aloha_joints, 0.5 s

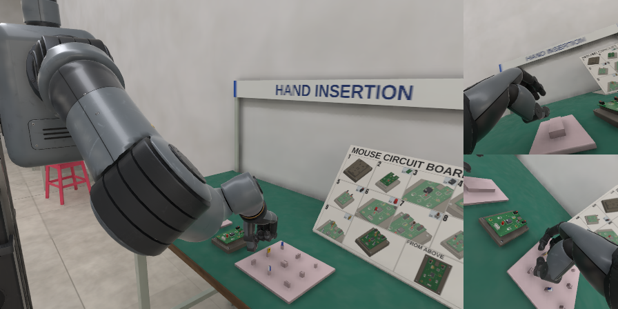R joints 0 69 -46 123 17 -36 46, 445 -221 46, 2 3 -100, 92 40 3, 5, tips 17 31 108, 25 61 109, 6 44 75, -13 40 67. L joints 33 39 -106 93 -67 -95 149, 425 48 76, 84 -24 -48, -53 -21 -82, 26, tips 17 -26 124, 25 -68 125, 6 -68 124, -13 -41 66. Torso joints 734. Base. Camera -1 -754 460, 55 80 -24, 82 -57 0
[0.571, 0.678, -1.850, 1.628, -1.171, -1.659, 2.594, 0.27, 0.017, -0.026, 0.124, 0.025, -0.068, 0.125, 0.006, -0.068, 0.124, -0.013, -0.041, 0.066, 0.000, 1.199, -0.794, 2.142, 0.291, -0.628, 0.796, 0.05, 0.017, 0.031, 0.108, 0.025, 0.061, 0.109, 0.006, 0.044, 0.075, -0.013, 0.040, 0.067, 0.734, 0.000, 0.000, 0.000]

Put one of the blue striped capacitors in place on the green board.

[0.569, 0.676, -1.848, 1.627, -1.169, -1.661, 2.591, 0.27, 0.017, -0.026, 0.124, 0.025, -0.068, 0.125, 0.006, -0.068, 0.125, -0.013, -0.041, 0.066, -0.270, 0.995, -0.563, 2.129, -0.047, -0.932, 1.217, 0.05, 0.018, 0.032, 0.107, 0.025, 0.061, 0.109, 0.006, 0.044, 0.074, -0.013, 0.040, 0.067, 0.734, 0.000, 0.000, 0.000]
